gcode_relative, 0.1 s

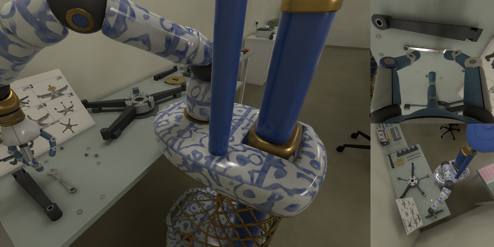R 418 424 891, 1 0 -100, 92 -38 1, 56, tips 0 -36 146, 31 18 146, -31 18 147. Base. Camera -207 488 1296, 49 -66 -56, -82 -58 -3

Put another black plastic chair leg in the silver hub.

G91 G1 X-0.8 Y16.8 Z-8.2 A0.0 B0.1 C-1.6 S55.9
